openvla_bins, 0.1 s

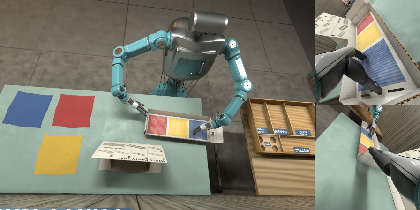R -174 29 1301, -6 45 89, 88 45 -17, 31, tips 56 104 74, 27 146 94, 4 153 102. L 345 197 1354, -6 47 88, 97 -18 16, 96, tips 15 12 123, 21 -106 124, 3 -114 124. Base. Camera 2076, 13 -42 -90

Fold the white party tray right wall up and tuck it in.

129 128 127 129 127 128 83 128 128 128 128 127 129 128 128 128 128 128 128 128 128 128 255 128 128 128 128 128 128 128 129 128 128 128 128
